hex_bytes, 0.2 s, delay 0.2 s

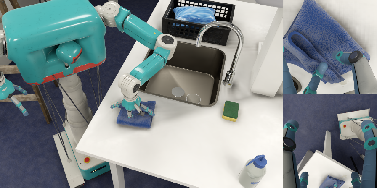R -482 759 619, 0 100 1, 46 0 89, 126, tips 0 -73 123, 72 0 123, 0 72 123, -72 0 123. L -43 970 753, 3 99 11, -23 12 -97, 17, tips 0 15 123, 96 0 109, 0 -15 123, -97 0 108. Camera 1923, 0 75 67, 100 0 0

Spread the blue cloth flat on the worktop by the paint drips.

800800800800800800000800800800800800800800800800800800800801804806800800800DDB800800800800800800800800800800800800
